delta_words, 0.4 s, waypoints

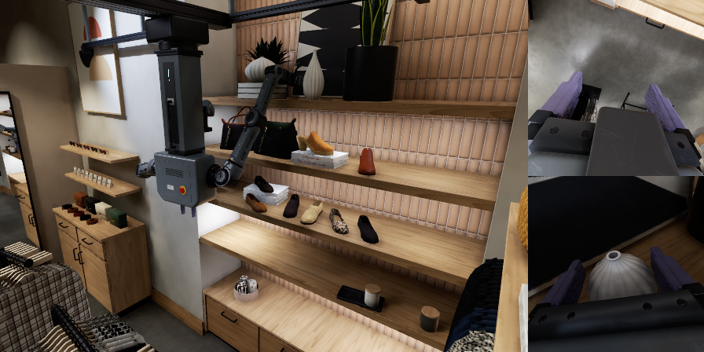R 289 -17 1890, 90 22 37, 38 0 -93, 94. L -550 879 2112, 0 100 0, 85 0 -53, 94. Base. Camera 1131, 0 27 96, 100 0 0

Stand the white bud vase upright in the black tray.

R down 30 tipnear 1 tipleft 3 L right 0 B500500500
